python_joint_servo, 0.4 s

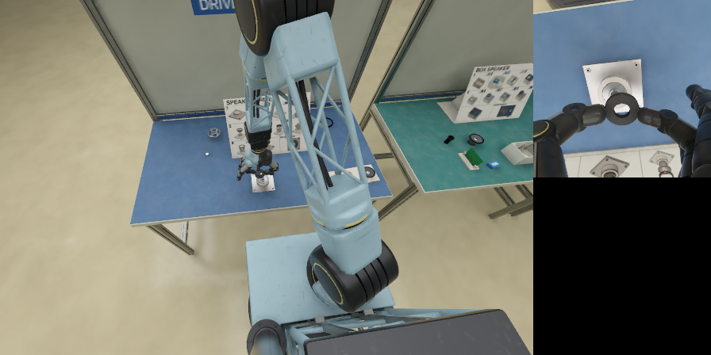R joints -23 37 -6 126 12 17 -72, 543 156 87, 0 0 -100, 18 98 0, 39, tips 0 -32 158, 30 95 176, 0 29 160, -30 95 176. Torso joints 631. Base. Camera 8 194 917, 52 -7 -85, -13 -99 0
arm.servo_j([-0.396, 0.647, -0.097, 2.208, 0.202, 0.294, -1.264])
arm.gripper.move(0.039)
arm.move_thumb(0.000, -0.032, 0.158)
arm.move_index(0.030, 0.095, 0.176)
arm.move_middle(0.000, 0.029, 0.160)
arm.move_ring(-0.030, 0.095, 0.176)
torso.move(0.631)
base.move(0.000, 0.000, 0.000)

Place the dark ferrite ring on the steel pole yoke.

arm.servo_j([-0.368, 0.687, -0.093, 2.209, 0.232, 0.252, -1.292])
arm.gripper.move(0.024)
arm.move_thumb(0.000, -0.028, 0.156)
arm.move_middle(0.000, 0.021, 0.157)
